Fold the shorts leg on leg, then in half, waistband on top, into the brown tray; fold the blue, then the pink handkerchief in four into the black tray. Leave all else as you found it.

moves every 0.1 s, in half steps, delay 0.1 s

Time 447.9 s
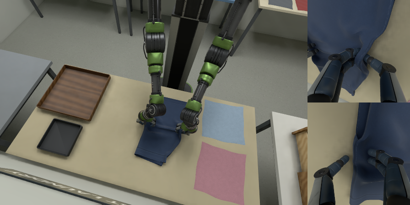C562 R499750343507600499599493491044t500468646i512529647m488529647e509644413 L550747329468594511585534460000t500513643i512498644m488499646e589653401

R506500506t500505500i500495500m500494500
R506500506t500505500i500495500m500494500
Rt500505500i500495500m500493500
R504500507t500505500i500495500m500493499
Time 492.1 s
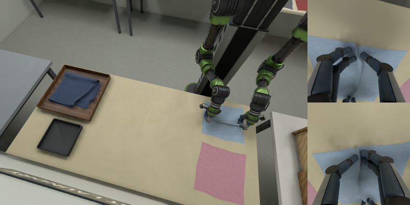C562 R601750355500600500527500596003t500491645i512511647m488510647e599711456 L657750342500600499483499401012t500512646i512476646m488489647e708711430

Rt500505500i500495500m500499500 Lt500492499m500506500
Rt500506499i500494499 Lt500492499m500505500
Rt500502499i500498499m500497499 Lt500493499m500505500
Rt500512494i500489496m500488496 L501506504t500496498m500502499
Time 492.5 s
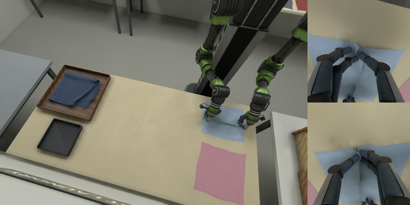C562 R601750355500600500527500596000t500494647i512510648m488510648e599711456 L657750342500600499483499401006t500508647i512476646m488494648e708711430

Rt500522487i500481491m500480491 Lt500485493i500509498m500511495
R498504501t500528481i500475487m500476487 Lt500476486i500517495m500519490
Rt500526483i500476488 Lt500471481i500521493m500524487
Rm500478488
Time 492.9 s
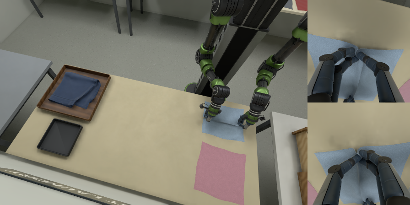C562 R601750355500600500527500596000t500497644i512509647m488507646e599711456 L657750342500600499483499401000t500505646i512484644m488494647e708711430

R498504501
hold
R498506501 L502506503
hold
R498504501
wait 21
R498498501 L504500502
R498492501 L504494502
R498482501497500499500 L504484502500500500500
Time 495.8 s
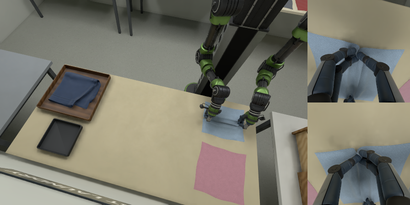C562 R601750355500600500527500596000t500497644i512509647m488507646e599711456 L657750342500600500483500401000t500504645i512486644m488494647e708711430

R497472502 L501472502
R498460504 L501460502497500499500
R498452504497500502500 L502452503496500501500
R498444504497500502500 L504444502496500501500
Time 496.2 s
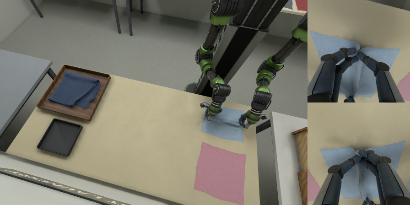C562 R601745355500600499527501596000t500497644i512508647m488506646e599711456 L657746342499600499483499401000t500504645i512486644m488494647e707711429

R498438504495500503500 L504438502496500501500
R498432504494500502500 L503432501496500501500
R497428502494500502500 L502428499493500500500
R497424499494502502500 L502424496493500500500
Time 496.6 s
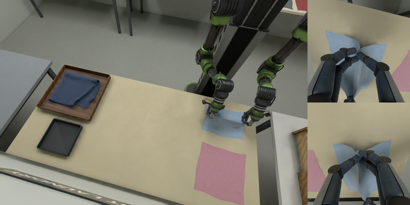C562 R600736355499600496527504596000t500497644i512508647m488506646e599711454 L657736342499600496483496401000t500504645i512486644m488494647e707711428

R496424498492502503500 L502424492491502501500
R496426493492502503500 L501428487491502501500
R494432492492502503500 L500434486491502501500
R493440483492502503500 L497440478491500501500t500473482
